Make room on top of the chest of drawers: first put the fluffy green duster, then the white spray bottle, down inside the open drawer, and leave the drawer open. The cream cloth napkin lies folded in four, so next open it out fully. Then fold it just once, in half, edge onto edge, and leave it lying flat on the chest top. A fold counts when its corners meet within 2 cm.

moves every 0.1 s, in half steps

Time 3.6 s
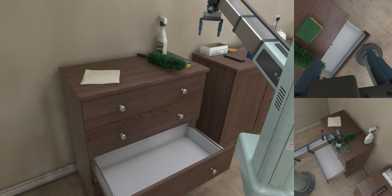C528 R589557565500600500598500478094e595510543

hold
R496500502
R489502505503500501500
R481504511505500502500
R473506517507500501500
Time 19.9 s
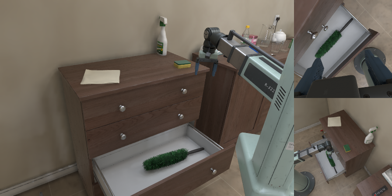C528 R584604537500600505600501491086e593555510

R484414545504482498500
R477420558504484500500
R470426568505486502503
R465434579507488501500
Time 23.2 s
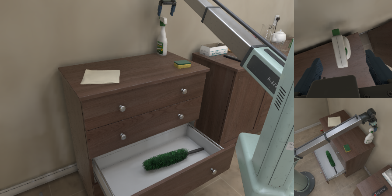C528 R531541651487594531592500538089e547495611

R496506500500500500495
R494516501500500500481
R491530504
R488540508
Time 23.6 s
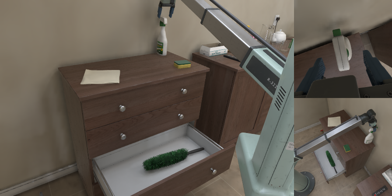C528 R529545651487594531592500538075e546498611

R488546512
R491548513
R494544514
R493540512
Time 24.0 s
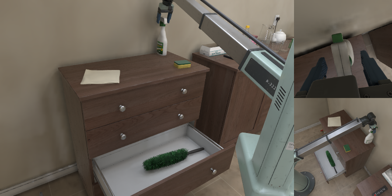C528 R527555654487594531592500538070e544507614

R495530509
R496520506
hold
hold
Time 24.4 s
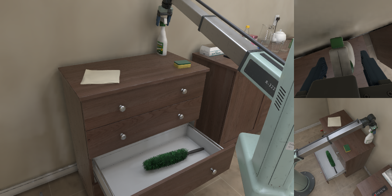C528 R527558655487594531592500538070e543511615

R500500500501498502460
R500500500500498500460
R500500500500500500460
hold
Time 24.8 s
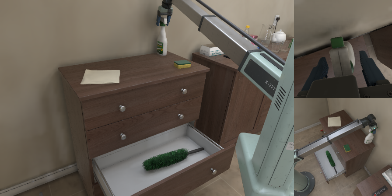C528 R527558655487594531592500539061e544511615

R500500500500500500460
R500500500500500500460
R500500500500500500460
R500500500500500500461
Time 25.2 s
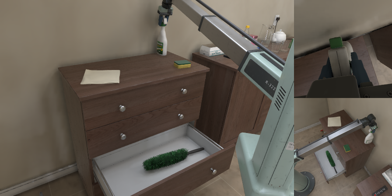C528 R527558655487594531592500539033e544511615

hold
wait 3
R501494497
R504486494
R506476484
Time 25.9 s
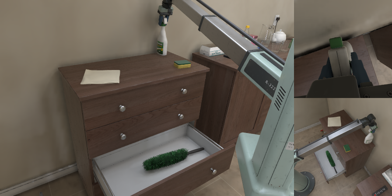C528 R527558655487594531592500539033e544511615

R506466475
R500456458
R496454442
R492458424
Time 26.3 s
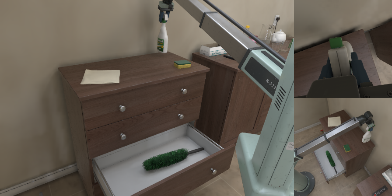C528 R527550645487594531592500539033e544505607

R490462414
R483466400
R478474391
R476480385
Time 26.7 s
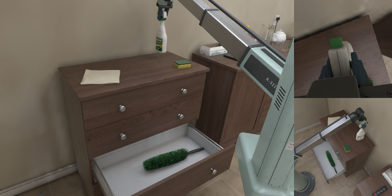C528 R523544623487594531592500539033e541500587

R479484382
R479488382500500500500
R484490383
R484494379
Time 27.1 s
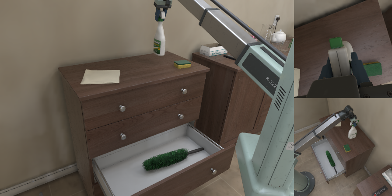C528 R518543598487594532592500539033e538499563

R487498380
R487498380
R488498377
R487498380
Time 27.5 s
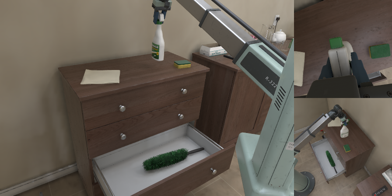C528 R515544573487594532592500538033e536500539

R488500382
R488500382
R487500380
R487498380
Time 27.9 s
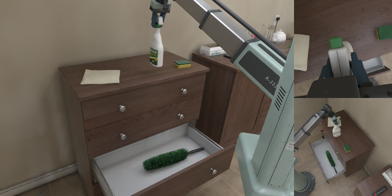C528 R512544548487594532592500538033e534501515

R488498379
R488500379
R488500379
R486498383
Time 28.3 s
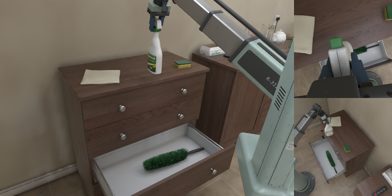C528 R509545522487594532592500538033e533503491

R487500384
R485504385
R484510388
R478520393
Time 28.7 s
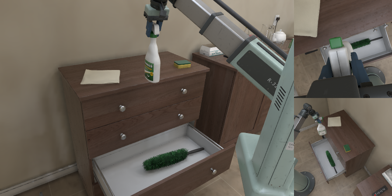C528 R505547498487594532592500539033e531505469

R473530407
R466544414
R462556421
R458566431
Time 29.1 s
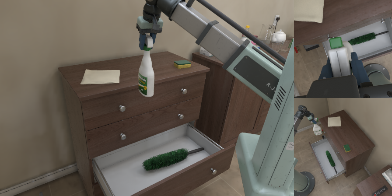C528 R498558481487594532592500538033e526514453

R455574439
R451578444
R452580446
R454584447
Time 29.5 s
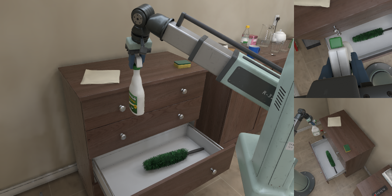C528 R487576469487594532592500538033e517530442

R462584454
R468588462
R477592471
R483598479
